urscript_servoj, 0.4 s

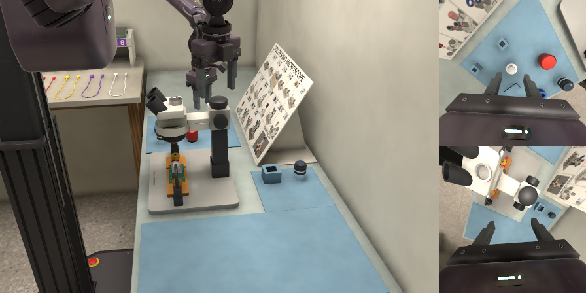R joints 116 24 -110 120 -70 15 -117, 373 -57 301, 0 0 -100, 85 52 0, 80. L joints 78 71 -111 110 -60 -14 -98, 367 330 97, 0 0 -100, -70 -72 0, 48. Torso joints 779. Base. Camera 269 -968 655, 10 86 -49, 99 -12 -1
servoj([2.0207, 0.4208, -1.9262, 2.1027, -1.2257, 0.2693, -2.0370]) # right
rq_move(70) # right
servoj([1.3544, 1.2310, -1.9366, 1.9123, -1.0455, -0.2522, -1.7174]) # left
rq_move(144) # left
set_torso([0.779])
set_base([0.000, 0.000, 0.0000])

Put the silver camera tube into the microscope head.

servoj([1.9945, 0.4600, -1.9397, 2.0136, -1.2513, 0.2670, -1.8794]) # right
servoj([1.3344, 1.2156, -1.9424, 1.8840, -1.0207, -0.2527, -1.7325]) # left
rq_move(137) # left
